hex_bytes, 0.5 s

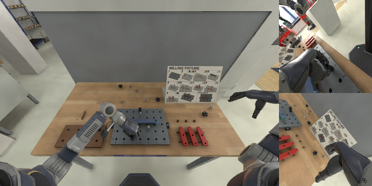R 538 437 318, 0 100 0, -43 0 90, 96, tips 15 -12 123, 21 106 124, 4 106 125, -13 107 122, -28 104 102. L -45 612 238, 3 100 -3, -97 4 26, 17, tips 15 -29 124, 24 -62 126, 6 -61 125, -10 -43 56, -22 -42 51. Base. Head 0 46. Camera 1531, 0 72 70, 100 0 0

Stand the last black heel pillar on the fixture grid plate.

80080080080080080000080080080080080080080080080080080080080080080080C85A67D8028017BBA487FD85680480179480180079C8018018268477FD810826800800800800800
